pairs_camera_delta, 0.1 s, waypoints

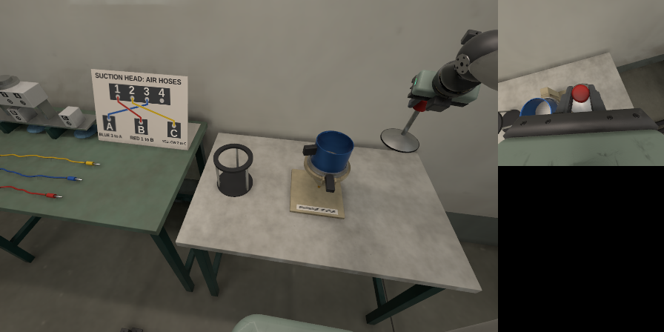R 439 -158 604, 22 9 97, 94 26 -24, 29. Base. Camera 1507, 0 -68 -73

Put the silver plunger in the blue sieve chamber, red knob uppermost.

position x=-24 y=-12 z=-6 rotation rx=+0.1 ry=+1.7 rz=+1.7 grip=-29 | base forward=+0 left=+0 turn_left=+0.0
